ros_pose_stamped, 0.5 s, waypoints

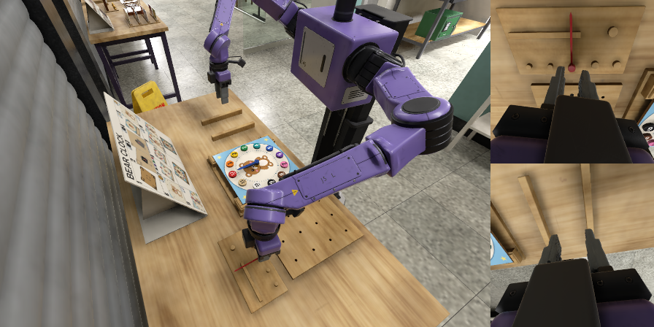R 459 -107 134, 0 0 -100, 17 -99 0, 40. L 525 511 52, 0 -1 -100, -3 -100 1, 25. Base. Camera 637 738 646, -21 -65 -73, -95 32 -2
right_pose: {position: {x: 0.4590, y: -0.1069, z: 0.1336}, orientation: {x: 0.997, y: 0.083, z: 0.001, w: 0.000}}
right_gripper: {position: 0.0400}
left_pose: {position: {x: 0.5248, y: 0.5107, z: 0.0516}, orientation: {x: 1.000, y: -0.015, z: -0.002, w: 0.003}}
left_gripper: {position: 0.0246}
base: {forward: 0.0000, left: 0.0000, turn_left: 0.000}

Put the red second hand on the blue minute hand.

right_pose: {position: {x: 0.4587, y: -0.1072, z: 0.1336}, orientation: {x: 0.997, y: 0.083, z: 0.001, w: 0.000}}
left_pose: {position: {x: 0.5250, y: 0.5118, z: 0.0277}, orientation: {x: 1.000, y: -0.016, z: 0.001, w: 0.001}}
base: {forward: 0.0002, left: -0.0001, turn_left: 0.000}
